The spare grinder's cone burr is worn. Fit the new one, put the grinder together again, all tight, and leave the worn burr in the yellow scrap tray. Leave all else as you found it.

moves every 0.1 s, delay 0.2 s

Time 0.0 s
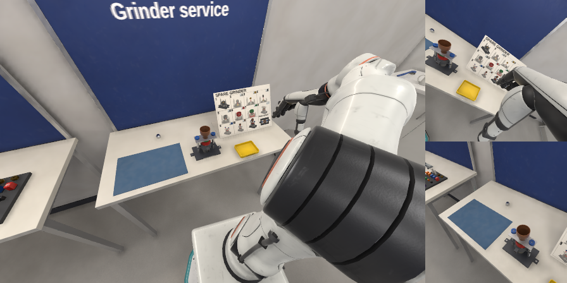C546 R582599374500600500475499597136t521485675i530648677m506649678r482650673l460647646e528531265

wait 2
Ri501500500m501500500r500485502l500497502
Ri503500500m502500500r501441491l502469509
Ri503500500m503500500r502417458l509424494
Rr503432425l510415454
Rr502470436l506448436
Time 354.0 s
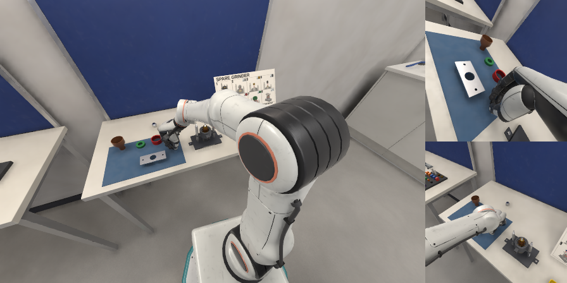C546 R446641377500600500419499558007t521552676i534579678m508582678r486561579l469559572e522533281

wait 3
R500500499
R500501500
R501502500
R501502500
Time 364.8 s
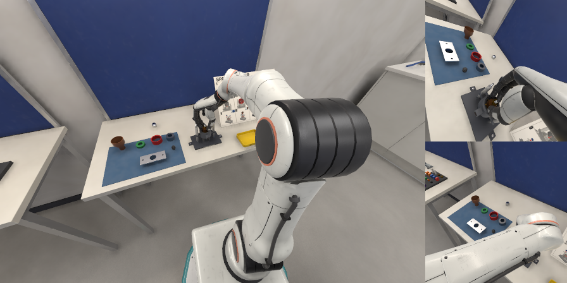C546 R489622396500600500417500555021t522545676i533590677m509585677r486559585l469557577e528533282

R500497499t500503499i500499500
R500497499t500504499m500497499
Rt500505499i500498500r500500499l500500499
Rt500506499r500500498l500500498
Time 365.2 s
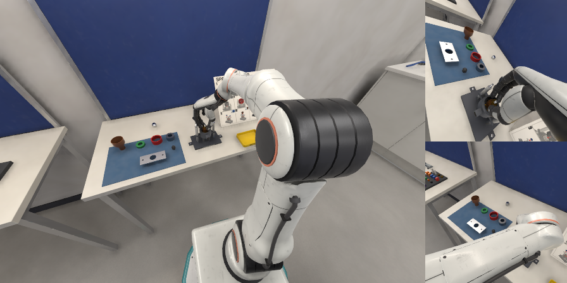C546 R489621396500600500417500555018t522547676i533590677m509584677r486559586l470557578e528533282

Rt501507499i500498500m499496499r500501497
Rt501508498i500498499m499495498l500501498
Rt500503499i500499500m500497499r500500499l500501500
Rt500499500i500501500m501500500r500499502l500500501
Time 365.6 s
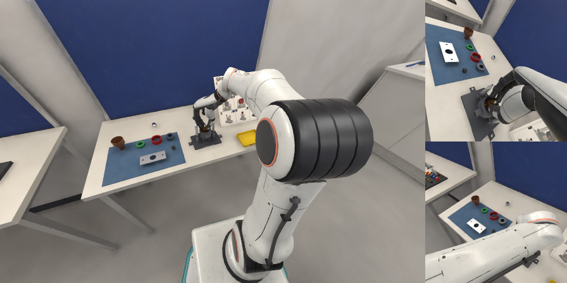C546 R489621396500600500417500555015t522549676i533587677m509584677r486559584l469557576e528533282

Rt500498500i500503501m501502500r500499502
Rt500498500i500503500m500503500
Rt500498500i500503500m500503500
R501499500i500501500
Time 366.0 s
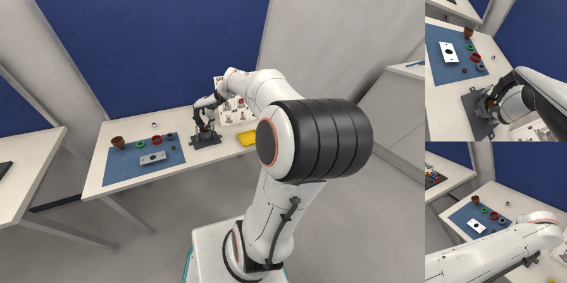C546 R489621396500600500417500555017t522547676i533588677m509584677r486558585l469558577e528533282

Ri500498500
Rt500498500i500499500m500504500r500500503l500500502
R501500499t500497501i501501501r500498504
R500501499t500497501r500498505l500500502
R500502499r500499504l500500502
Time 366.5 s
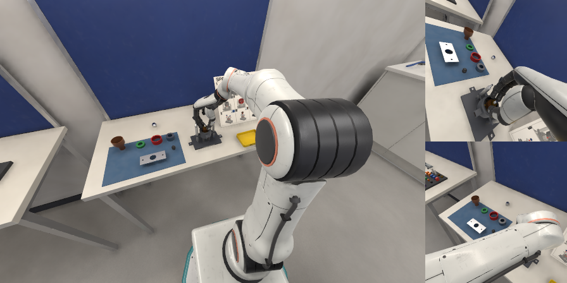C546 R489621396500600500417500555023t521545676i533589677m509589677r486558587l469558578e528533282

R500502499t500499500i500501500m500501501r500500503l500500502
R501501500t500499500r500500502l500500502
R501500500r500501502l501500502
hold
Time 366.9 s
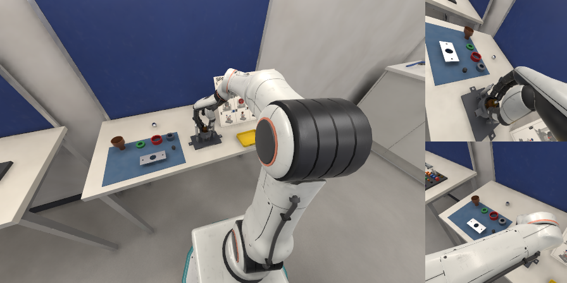C546 R489622396500600500417500555028t521542677i534591678m509591678r486557592l469558581e528533282

Rl501499501
Rl500499501
Rt500505500i500495500m500494500l501498502
hold
Rt500505500i500495500m500494500
Rt500499500i500495500m500494500
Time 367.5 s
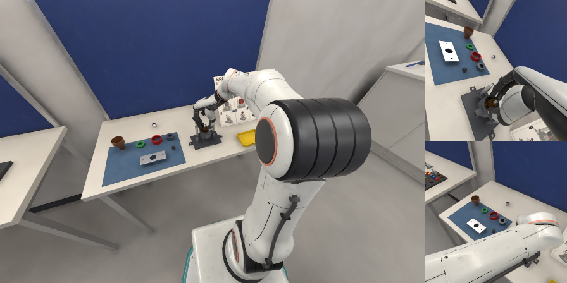C546 R489622396500600500417500555026t521543677i534590678m509590678r486557594l470556583e528533282

Ri500495500m500498500
Ri500495500
Rt500503500i500499500m499497499
Rt501509498i499498499m499494498r500500498l500500499
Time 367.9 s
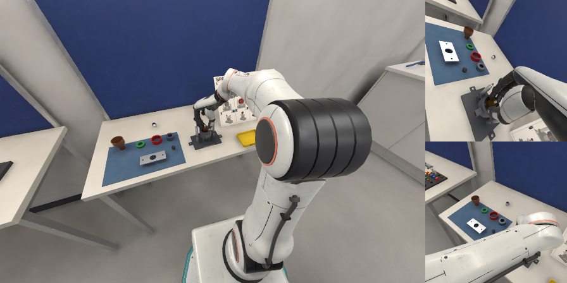C546 R489622396500600500417500555019t521544677i534584678m509584679r486557594l470555584e528533282

Rr500500497l500501497
Rt501509498i499497499r500500496
Rl500501497
Rt500507498r499501498
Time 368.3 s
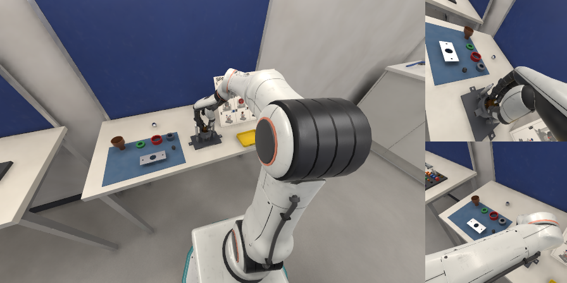C546 R489622396500600500417500555016t521545677i533583678m509583678r486557592l470556583e528533282

hold
R500499499
R500498499
R500498500
R501497500
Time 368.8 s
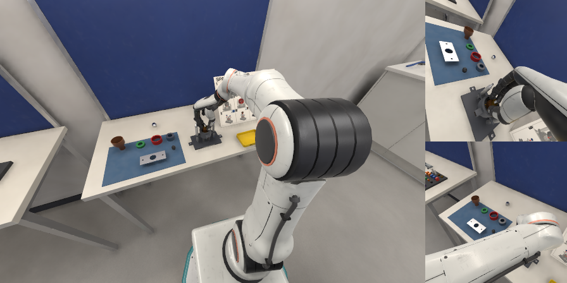C546 R489622396500600500417500555016t521546677i533583678m509583678r486558589l469557580e528533282

R501497499
R501497499
R500497499t500506499i500497499m500495498r500500498l501500499
Rt500507499m500494498l501500498
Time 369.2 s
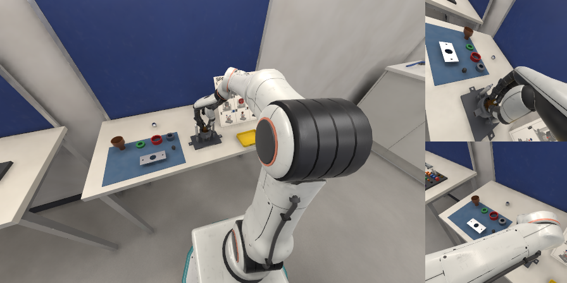C546 R489621396500600500417500555013t521548676i533581678m509582678r486558589l469557580e528533282

Rt500507498i500497499r500501497
R500499499t501509497i499497499m500493497
Rt501510497i499496499r500501498l500500499
Rt501510497m500492497l500501498
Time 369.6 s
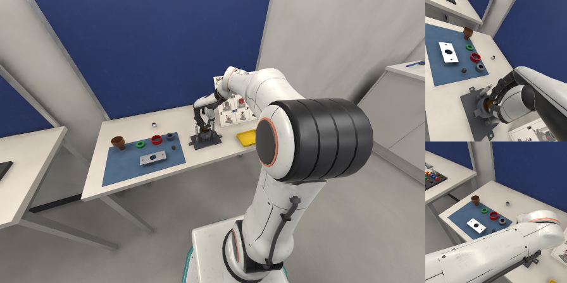C546 R489620396500600500417500555010t520549676i533579677m509581678r486558587l470557578e528533282

Rt502511497r500501498
Rt502512497i499496499
Rt502514496m499492496
Ri499495498m499491496
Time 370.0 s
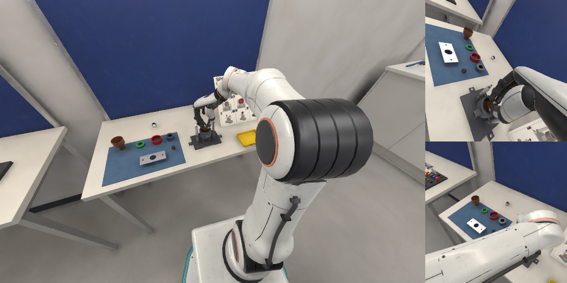C546 R489620396500600500417499555009t520549676i533579677m509580678r486559585l469558577e528533282

Rt502515496
Rt501508498i500497499m500495498
Rt501500500i500501500m501500500
Rt500499500m500501500
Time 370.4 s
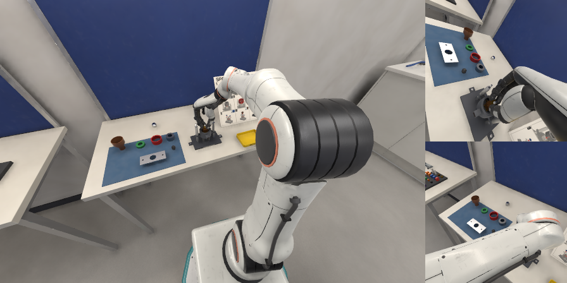C546 R489620396499600500417499555008t520550676i533578677m509580678r486559584l469558576e528533282

Rt500498500i500502500m500502500
Rt500498500i500502500m500503500
Rt500498500i500503500m500503500
Rt500497499i500504500m500504500
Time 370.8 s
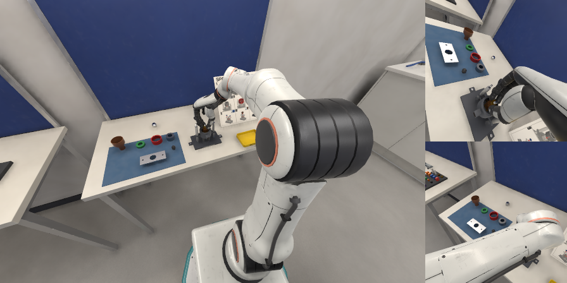C546 R489620396500600500417500555011t520548676i533580677m509581678r486559584l469558576e528533282

Rt501498500i500505501m500505500r500499502l500499502
Rt501500500i500505501r500499503
Rt501500501r500501505l500500504
Rr500501505l500500504
